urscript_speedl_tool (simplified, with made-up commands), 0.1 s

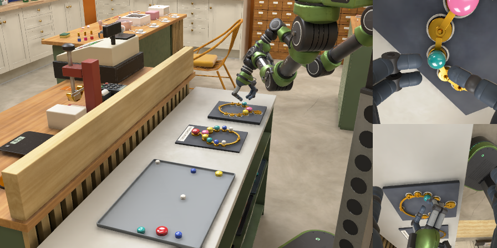R 392 616 2106, -8 97 -25, 95 0 -32, 126, tips 0 -75 146, 12 74 147, -12 74 147. L 299 734 1946, 8 100 4, -90 9 -42, 27, tips 0 23 129, 12 -22 130, -12 -21 131. Base. Camera 1608, 0 41 91, 100 0 0

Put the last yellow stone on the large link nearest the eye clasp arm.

right: speedl(in_tool([0.000, 0.000, 0.000, 0.00, 0.00, 0.00]), a=5)
right: rq_move(0)
right: set_thumb([0.000, 0.000, 0.000])
right: set_index([0.000, 0.000, 0.000])
right: set_middle([0.000, 0.000, 0.000])
left: speedl(in_tool([0.003, -0.008, -0.005, 0.00, 0.00, 0.00]), a=5)
left: rq_move(200)
left: set_thumb([0.000, 0.000, 0.000])
left: set_index([0.000, 0.000, 0.000])
left: set_middle([0.000, 0.000, 0.000])
set_base([0.000, 0.000, 0.00])
